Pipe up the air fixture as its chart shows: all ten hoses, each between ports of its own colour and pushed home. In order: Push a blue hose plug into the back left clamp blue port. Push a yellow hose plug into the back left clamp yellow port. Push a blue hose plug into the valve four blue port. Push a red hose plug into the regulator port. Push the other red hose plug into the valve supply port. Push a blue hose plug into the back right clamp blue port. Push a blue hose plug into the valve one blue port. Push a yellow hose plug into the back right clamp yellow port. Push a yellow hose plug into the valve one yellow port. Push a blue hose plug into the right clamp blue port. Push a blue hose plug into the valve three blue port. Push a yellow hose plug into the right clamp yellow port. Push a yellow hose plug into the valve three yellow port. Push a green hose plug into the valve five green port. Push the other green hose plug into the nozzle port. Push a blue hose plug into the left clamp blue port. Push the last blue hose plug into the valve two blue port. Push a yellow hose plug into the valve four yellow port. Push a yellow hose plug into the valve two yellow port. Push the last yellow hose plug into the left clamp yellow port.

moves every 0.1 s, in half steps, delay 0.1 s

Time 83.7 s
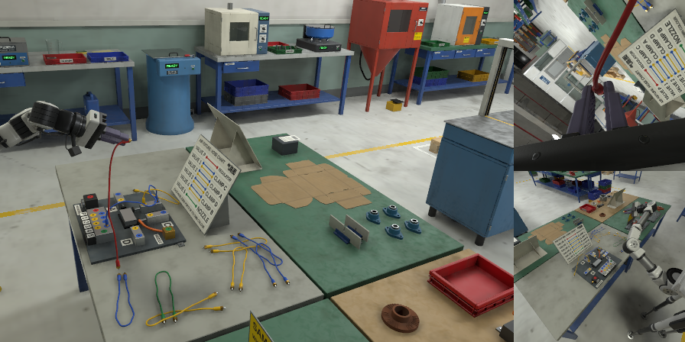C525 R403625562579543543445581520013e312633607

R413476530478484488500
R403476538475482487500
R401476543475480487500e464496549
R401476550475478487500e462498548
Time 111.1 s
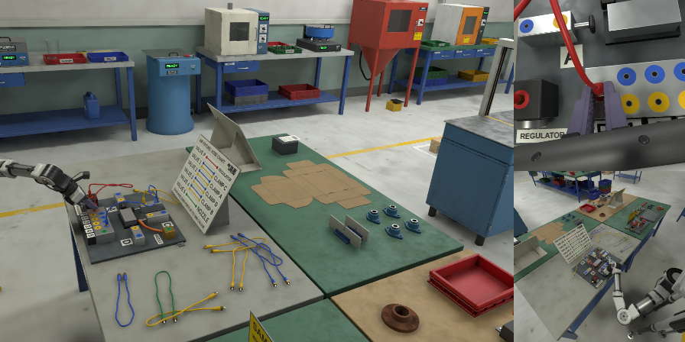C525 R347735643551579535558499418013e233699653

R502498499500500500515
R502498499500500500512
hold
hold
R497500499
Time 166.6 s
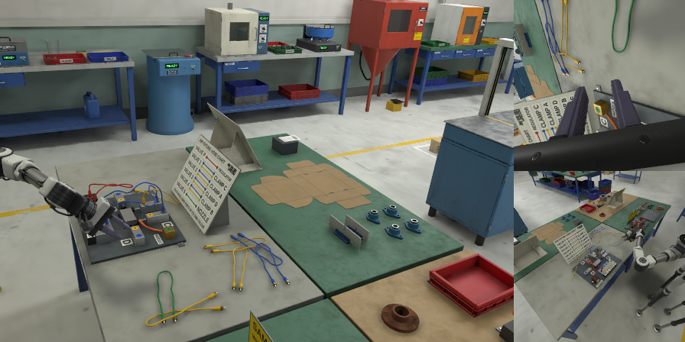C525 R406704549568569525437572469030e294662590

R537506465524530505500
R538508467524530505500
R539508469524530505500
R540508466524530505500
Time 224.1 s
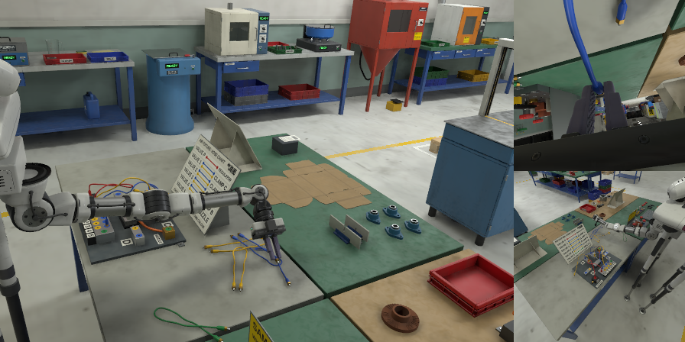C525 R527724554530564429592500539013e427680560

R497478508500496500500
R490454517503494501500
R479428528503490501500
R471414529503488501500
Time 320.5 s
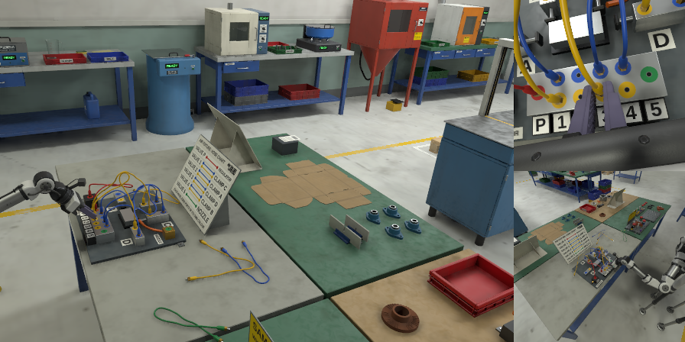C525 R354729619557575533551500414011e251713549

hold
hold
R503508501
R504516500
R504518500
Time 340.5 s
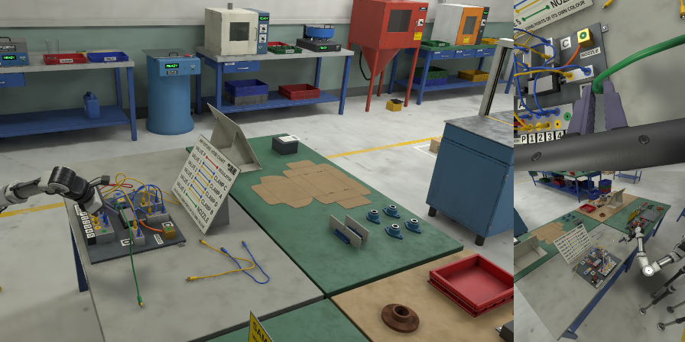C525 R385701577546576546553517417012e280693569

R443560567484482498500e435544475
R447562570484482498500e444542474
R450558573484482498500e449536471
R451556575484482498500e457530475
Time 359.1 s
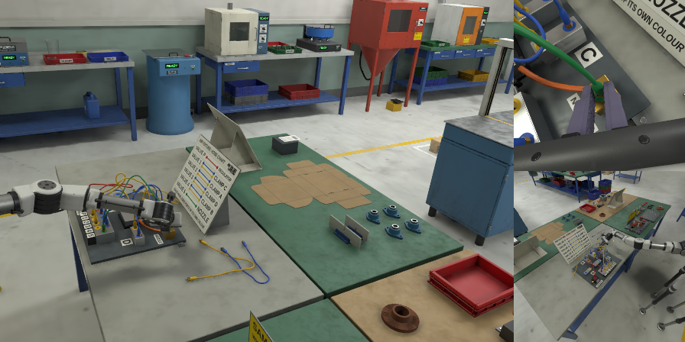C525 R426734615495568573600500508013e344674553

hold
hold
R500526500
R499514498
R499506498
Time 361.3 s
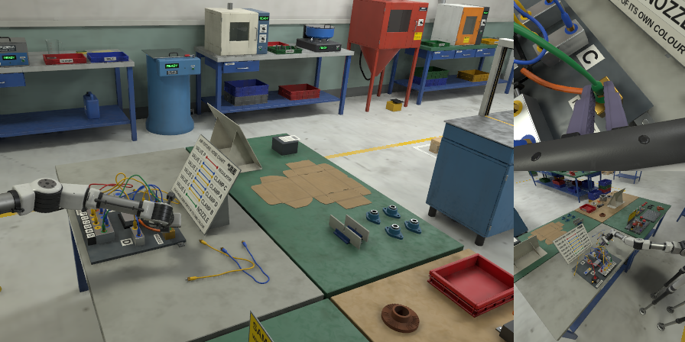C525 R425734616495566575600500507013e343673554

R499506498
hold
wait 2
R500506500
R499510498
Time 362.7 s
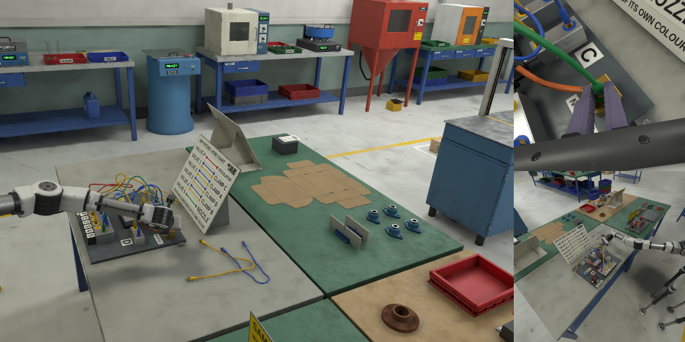C525 R425736616495565576600500507013e344675553

hold
hold
R499512498
R499506498
R499502498
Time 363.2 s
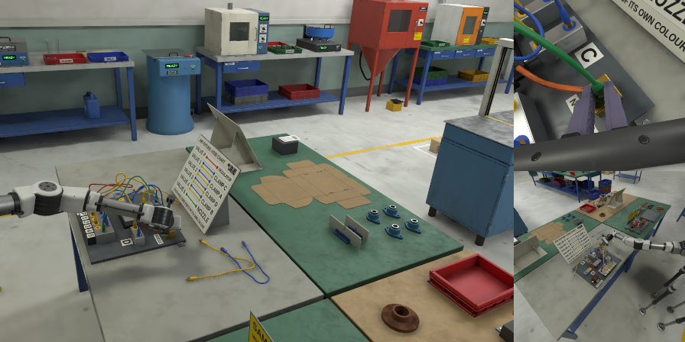C525 R425736616495565576600500507013e344674553

R499498498
hold
hold
R499496498
R499494498
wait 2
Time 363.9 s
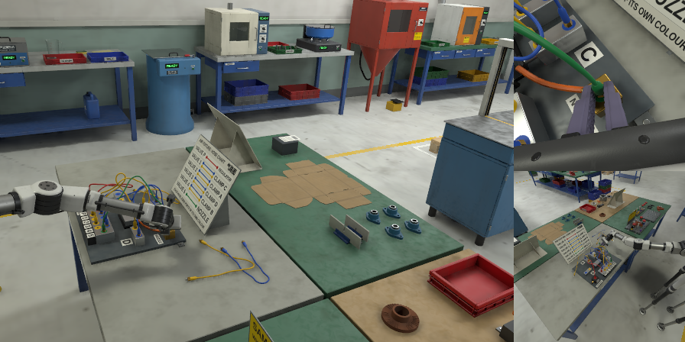C525 R425736616495566575600500507013e343674553

R501496497
R501498497500500500514
hold
hold
hold
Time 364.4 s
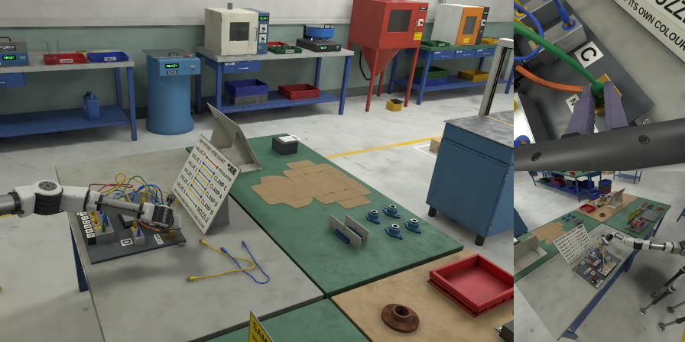C525 R425736616495566575600500507013e343674553

hold
hold
R500498500
R501492491
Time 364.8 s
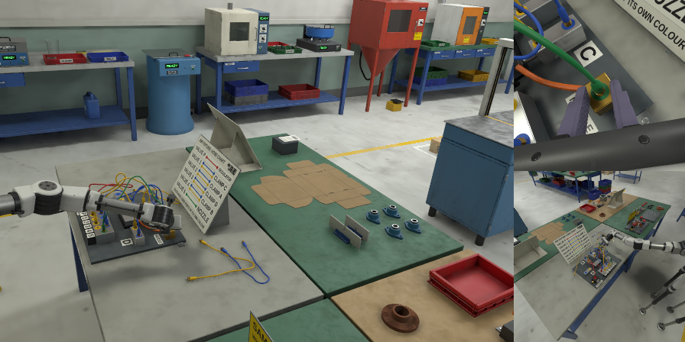C525 R426736615495566575600500507027e344674553

R500482478
R502468469
R502458462e496470510
R504452462
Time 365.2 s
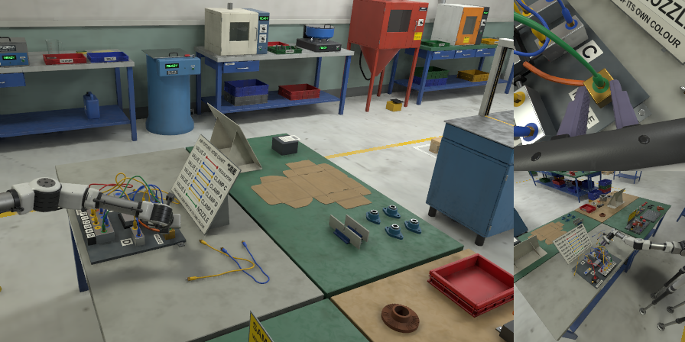C525 R426731610495566575600500507027e342671555

R501450467
R501460476
R500470485
R501486491
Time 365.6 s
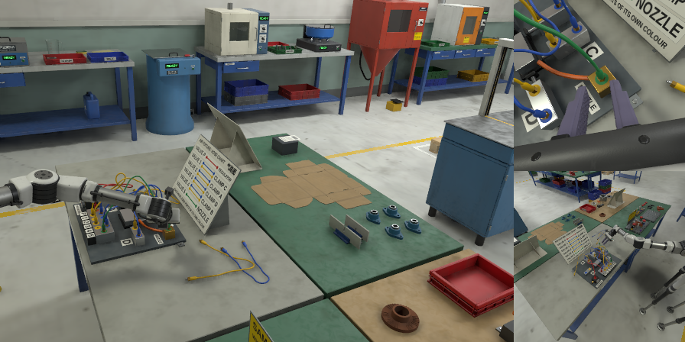C525 R426722604495566575600500507027e341666557

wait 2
R500500500
hold
R499498498500502504500
R500494496500508511500
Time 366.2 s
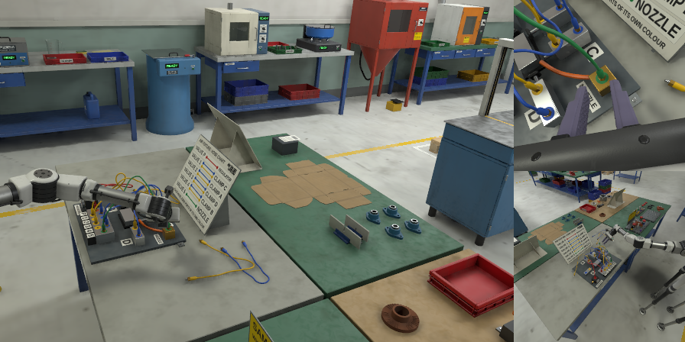C525 R426721604495566575600500507027e341665556

R503492492499514518500
R504488490497520525500
R503488486497524529500
R503486486497524529500e507478495
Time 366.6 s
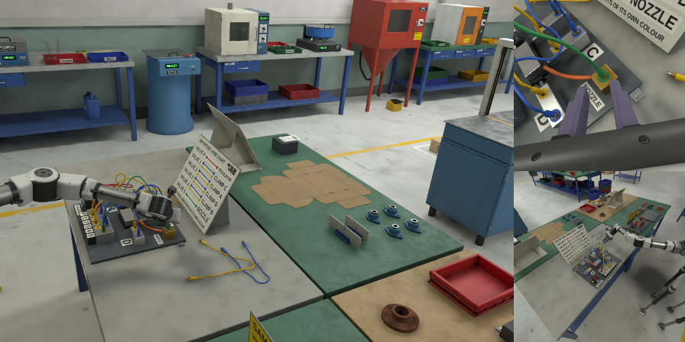C525 R427719602494566574598517494027e342663556

R503486486497524529500
R503486486497524529500
R501488487497524529500
R502488488497524529500
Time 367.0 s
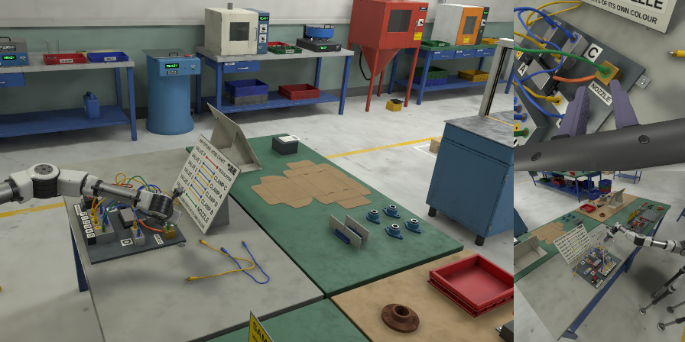C525 R427717599493567574592534479027e343660555

R502490488497524529500
R502492488496524532500
R502492490496524532500
R502492490497524529500e506484493
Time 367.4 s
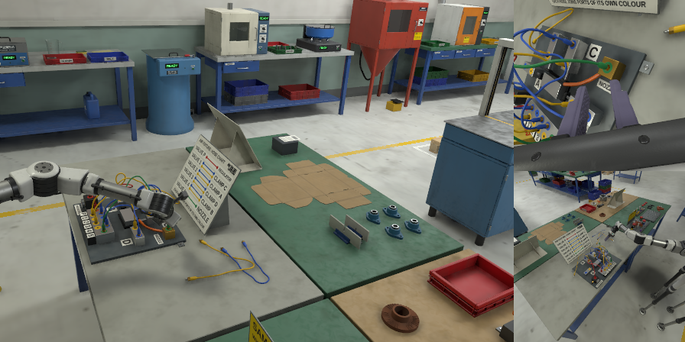C525 R428715597491567574578551463027e345658554

R502492490497526529500e504482494
R502494488497526529500
R500498489495524530500
R501496493495524530500
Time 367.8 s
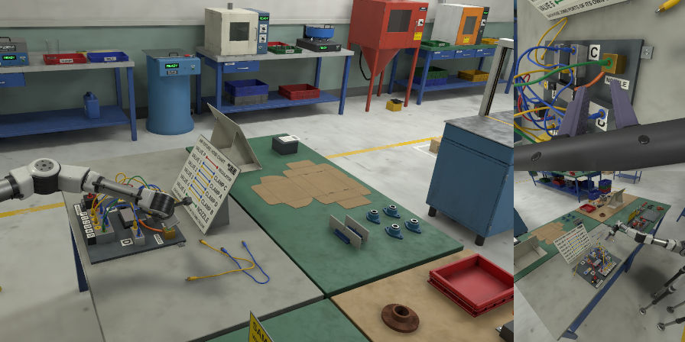C525 R428713595490567574555566448027e346655552

R500500494495524530500
R500500494497524529500
R500500494497524529500
R500500494495524530500
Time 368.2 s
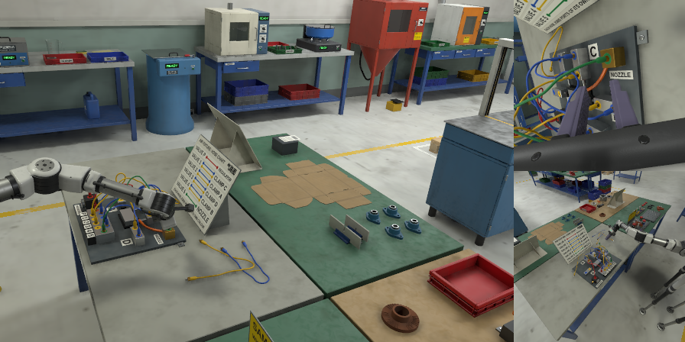C525 R428713594489567574533572440027e347654551

R500500494494524528500e505490496
R500500494494524528500e505490496
R500500494495526530500e504488494
R500504494495526530500
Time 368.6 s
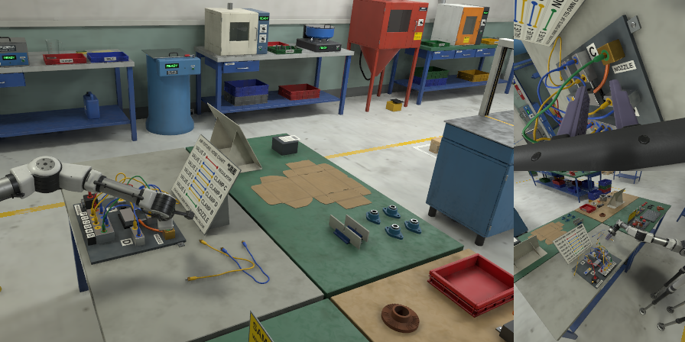C525 R428713592487567573507574433027e348652550

R500500496495524530500
R500500494495524530500
R500500494494524528500
R500500494494524528500
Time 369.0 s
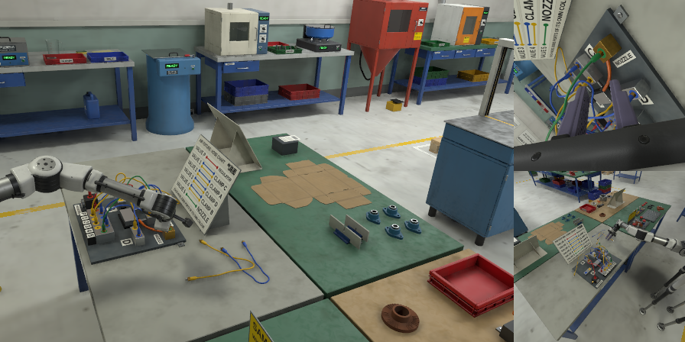C525 R428714591486567573479570432027e349652549

R498500496495524530500
R500502496495526530500
R500504496495526530500
R500504496494524528500
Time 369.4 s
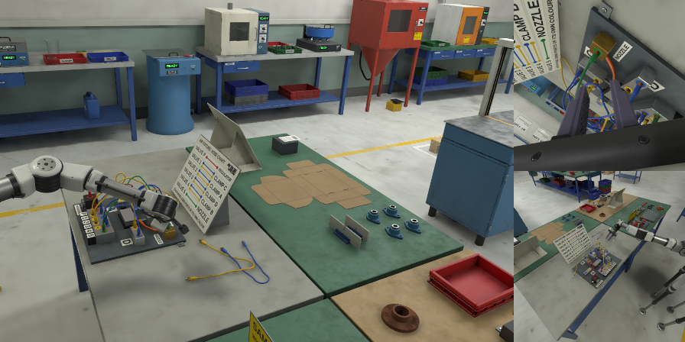C525 R428714590485567573454560435027e350651549

R498504496494524528504e506490493
R498504496494524528500e504490494
R498502496495524530500
R498506496495524530500
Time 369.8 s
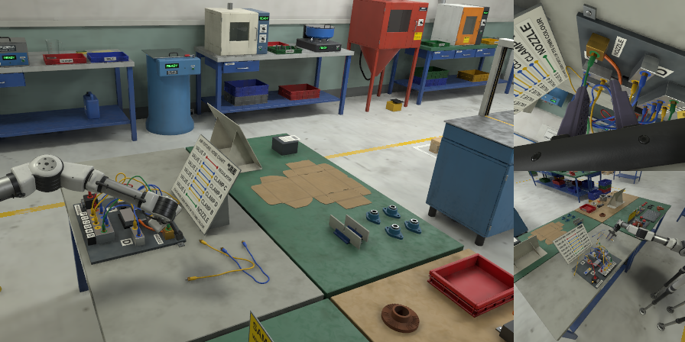C525 R428715589484567573430544444031e351650547

R499508498495524530497
R498506496494524528500
R498506496493524529500
R497506499493524529507
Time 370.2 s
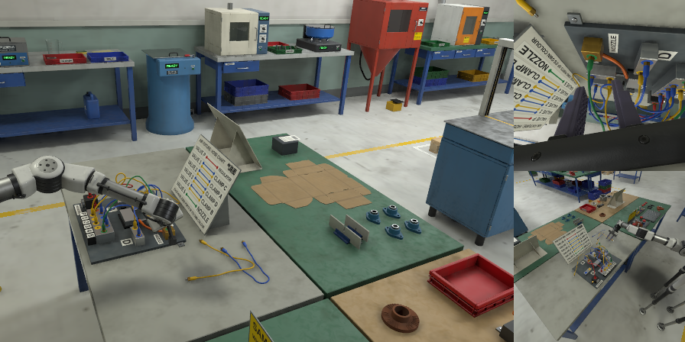C525 R428716588482566573414525456031e351650547

R497508499493524531500
R497510499495524530500
R499508498495522526500
R499506498495518519500
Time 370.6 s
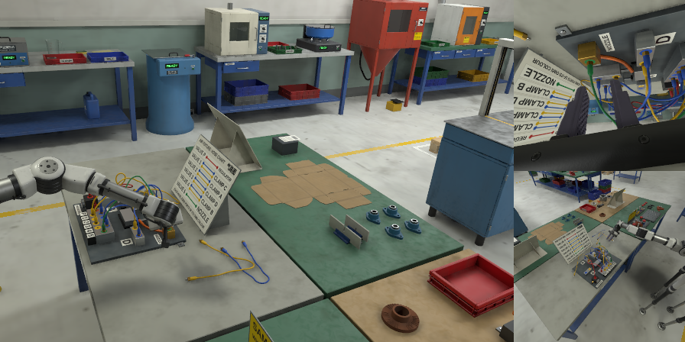C525 R427718588481566573405507469028e352651546

R499504498496510512500
R498502501
hold
hold
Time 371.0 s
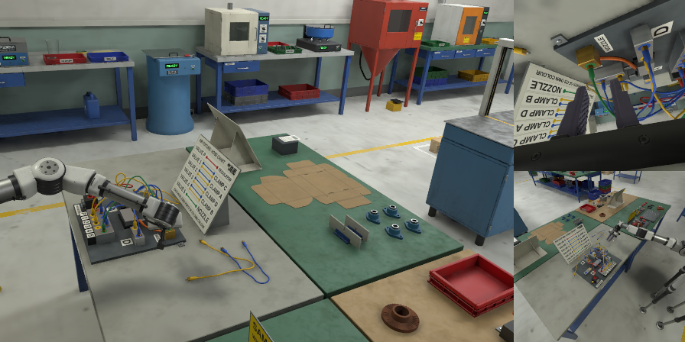C525 R427719588480566573403499475028e352652546

hold
B503499500
B511498500
B522495500
B535492500
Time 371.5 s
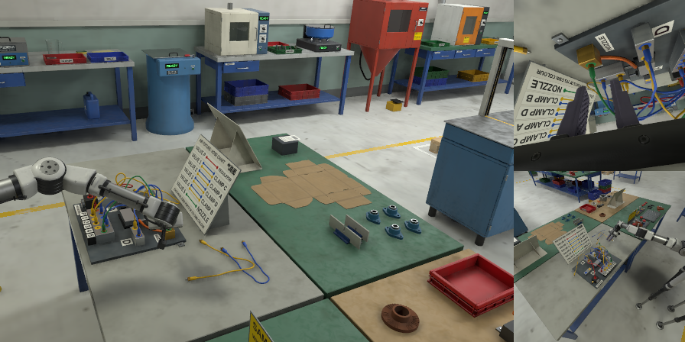C525 R429718588481566573403500474028e356651547

B546489500
B554487500
B561485500
B565484500
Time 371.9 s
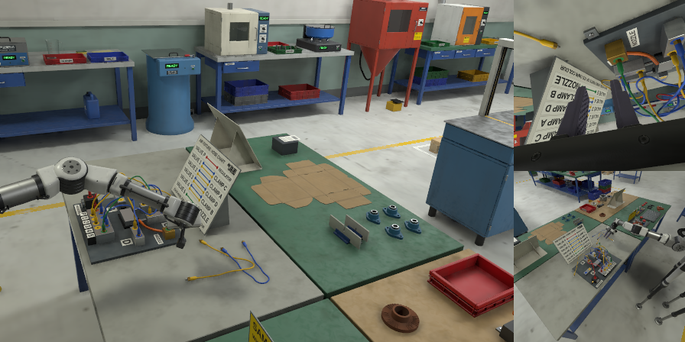C525 R449718591481566573403500474028e377652549

B568484500
B568484500
B566484500
B561485500
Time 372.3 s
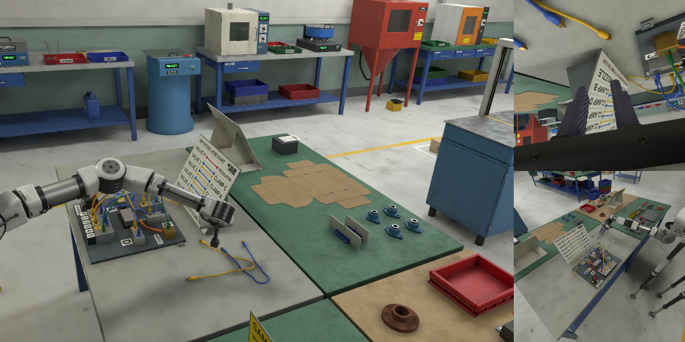C525 R480719595480566573403499474028e405652553

B553487500
B545490500
B535492500
B523494500
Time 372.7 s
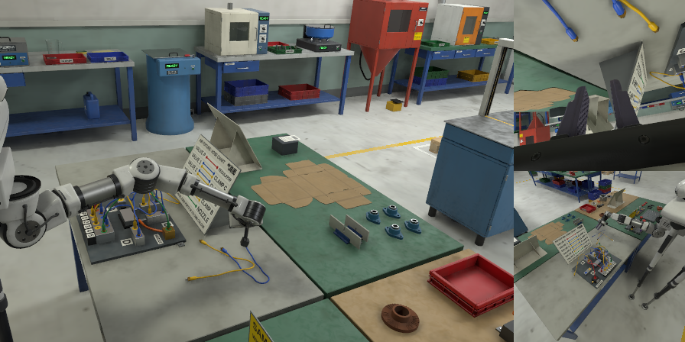C525 R498719598480566573403499474028e425652556

B511497500
hold
hold
hold
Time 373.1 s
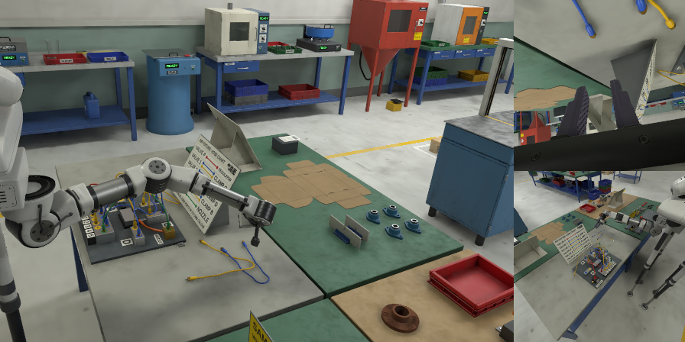C525 R502718598480566573403500474028e428652556

hold
hold
hold
R503518503502496499500
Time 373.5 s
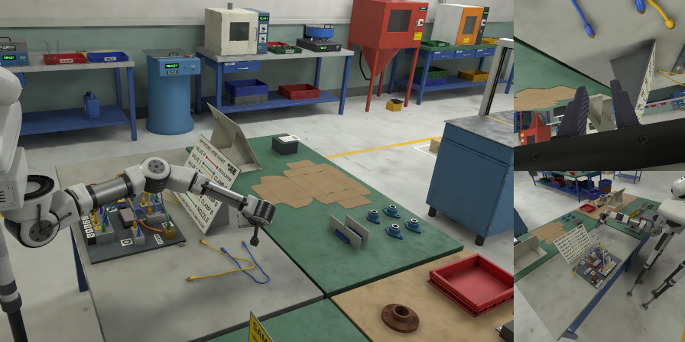C525 R503718598480566573403500474028e428652556

R510538504504492500500
R513564505505490502500
R512576508505490502500
R504582516
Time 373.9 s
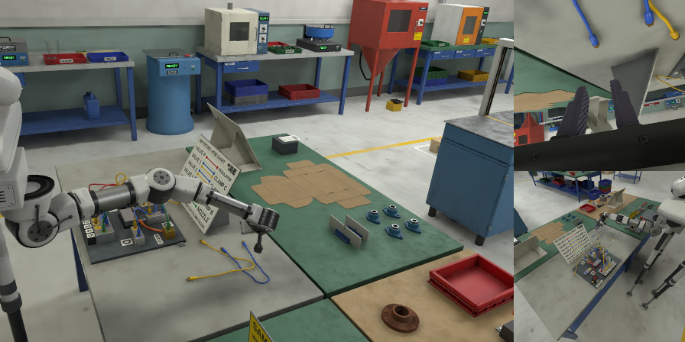C525 R505731600474563573405499467028e434663550

R498578520
R493560525
R495540519
R496520512
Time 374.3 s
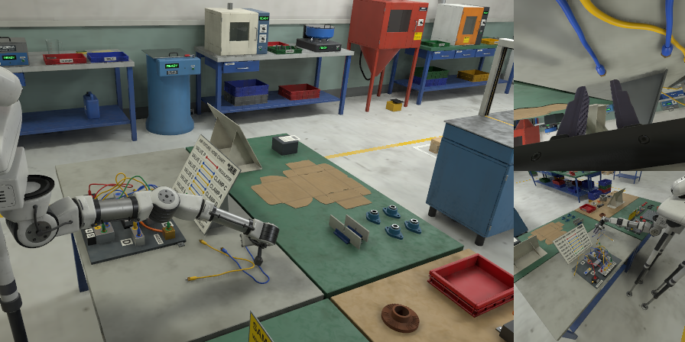C525 R504742604474563573405500467028e435673546

hold
hold
hold
hold
hold
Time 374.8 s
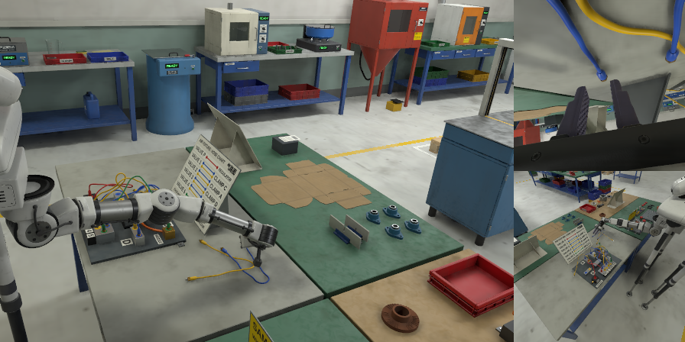C525 R504743605475563574405500468028e435673546

hold
R499500498
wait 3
R498504505500498500494
R493506509
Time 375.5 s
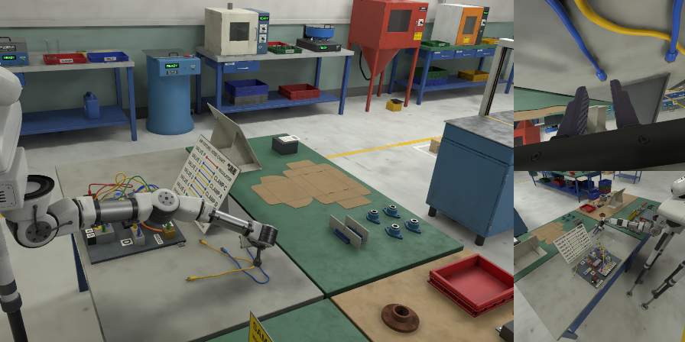C525 R503743605474563573406500467028e435674546

R491512515500496500500
R491512519500496500504
R491516519500496500500
R491516519
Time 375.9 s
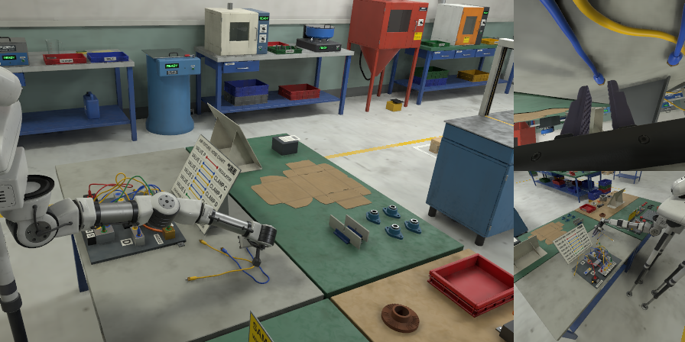C525 R501746608472563573406500465022e435676545

R491516519
R492514518
R494514516
R498512510
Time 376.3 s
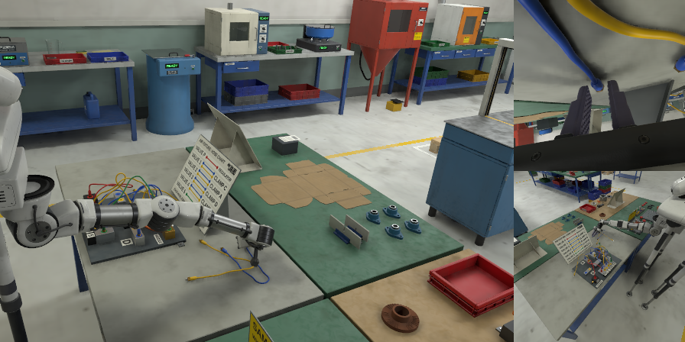C525 R500749612472563573407500464021e435679544

R500506504
R499504503
hold
R499504503500498500479
hold
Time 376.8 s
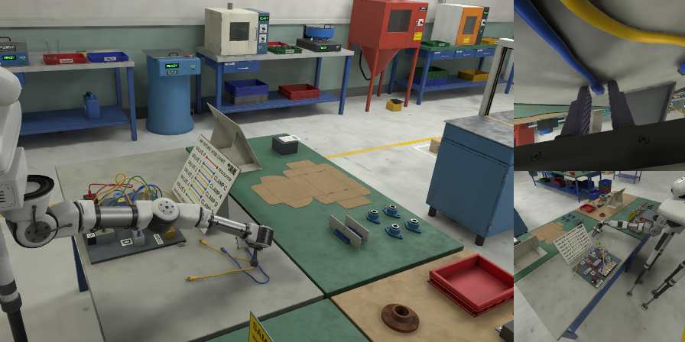C525 R500749612472563573406500465021e435680543

hold
R498504501
hold
hold
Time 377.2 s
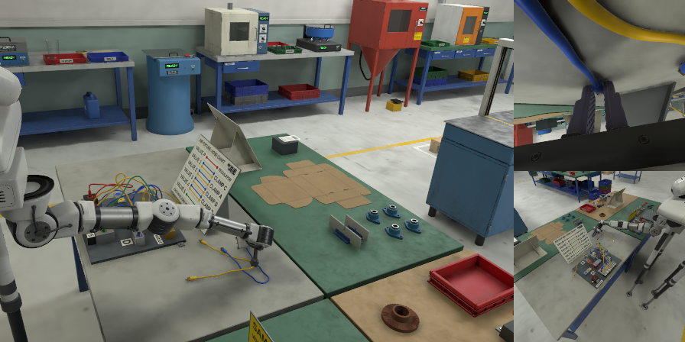C525 R500749612472563573407500464013e435680543

hold
hold
R501480497
R502454495498502501500e489446535
R504420490499504498500
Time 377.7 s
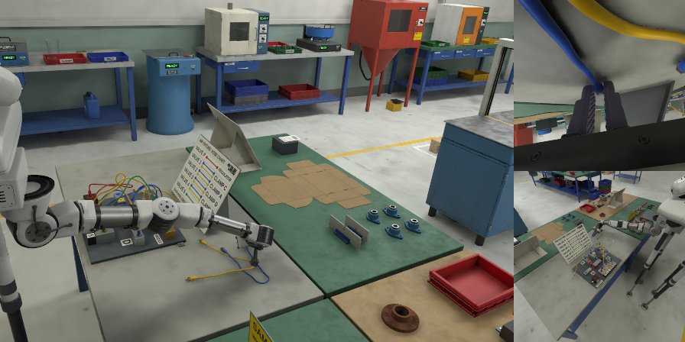C525 R500743612473563573406500465013e434676546

R501404482500504500500
R506394474500504500500
R510396468501506502500
R512398460503510503500e488422512
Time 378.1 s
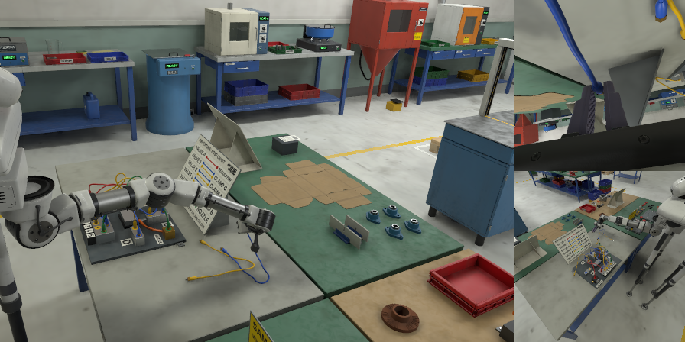C525 R502723606476562574405500469013e430660554

R511402454505512502500e490424506
R512406445507512501500e491430499
R512412441507512501500e493438494
R513412438508512503500e495438489
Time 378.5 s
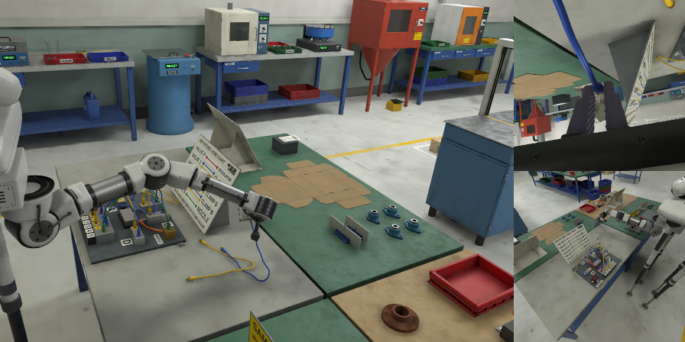C525 R504706596482559579403500477013e428645555

R510408440510514502500e493438488
R509406444509514501500e490438487
R508406451507514501500e488440488
R506402452506512500500e486438486
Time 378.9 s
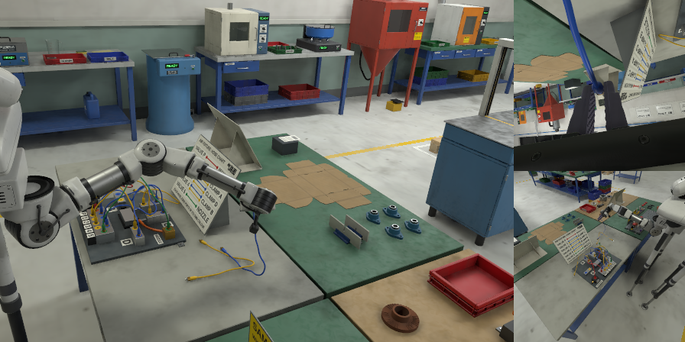C525 R506687585489554583401500487013e426632552

R500406452507512497500e481440486
R499406455508512494500e479442487
R499402457508510492500e478454494
R499400457507510491500e478464498
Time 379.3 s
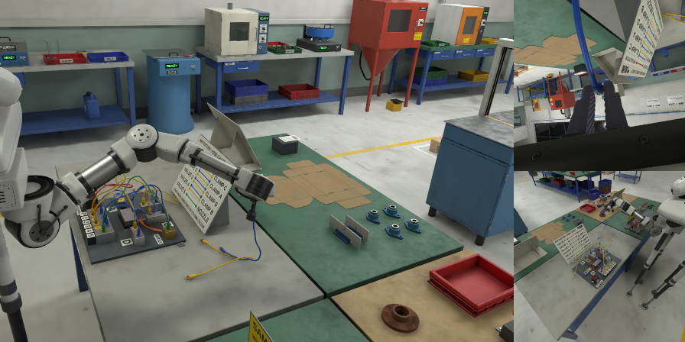C525 R506668575498549587400504495013e422621550

R498400460506510489500e477474503
R497396462506510489500e478476505
R494400466506508489500e482484510
R495418472504506490500e485486506
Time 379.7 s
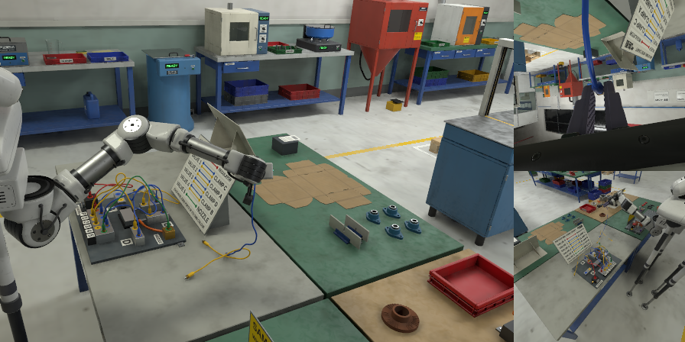C525 R505645567509545589401513503013e417616551

R497444477503506492500
R499470487
hold
hold
